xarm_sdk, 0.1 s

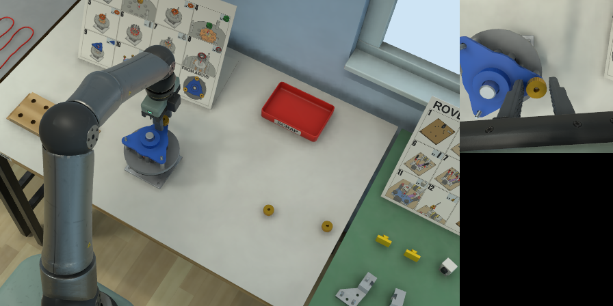R 539 116 952, 0 0 -100, 99 10 0, 34. Base. Camera -184 -446 2303, 46 24 -86, 51 -86 3
arm.set_servo_cartesian([539.5, 115.7, 952.0, 179.7, 0.0, 95.8])
arm.set_gripper_position(262)
base.move(0.0, 0.0, 0.0)

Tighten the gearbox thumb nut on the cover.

arm.set_servo_cartesian([539.8, 115.7, 951.9, 179.8, 0.1, 124.3])
base.move(0.0, 0.1, 0.0)
